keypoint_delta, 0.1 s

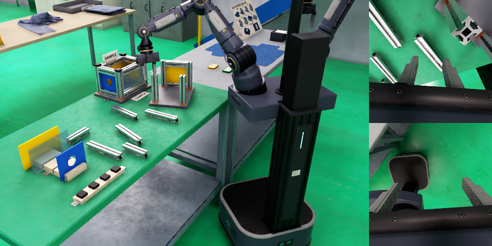R 662 537 2084, 0 100 0, 95 0 30, 110. L -176 702 1736, 10 96 -24, 92 0 39, 42. Base. Camera 888, 0 49 87, 100 0 0

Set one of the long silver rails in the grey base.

R500500500 L456518470502500512510499496 B500500500
